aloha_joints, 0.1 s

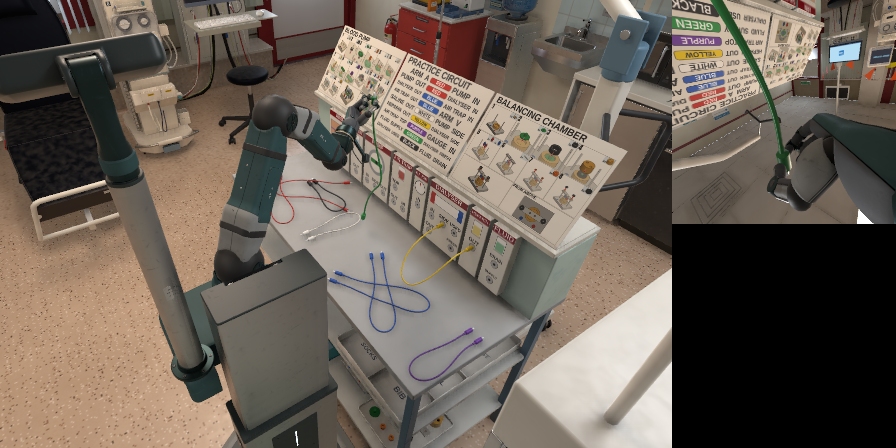R joints 62 27 112 -78 -119, 336 -589 1419, -20 -73 65, 95 -30 -3, 5, tips 18 32 107, 18 59 108, 7 45 62. Torso joints 771. Base. Camera -675 202 1978, 65 -41 -64, -54 -84 0
[1.076, 0.466, 1.949, -1.368, -2.074, 0.06, 0.018, 0.032, 0.107, 0.018, 0.059, 0.108, 0.007, 0.045, 0.062, 0.771, 0.000, 0.000, 0.000]

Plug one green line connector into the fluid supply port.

[1.076, 0.492, 1.950, -1.397, -2.077, 0.00, 0.017, 0.036, 0.104, 0.020, 0.049, 0.102, 0.007, 0.045, 0.063, 0.771, 0.000, 0.000, 0.000]
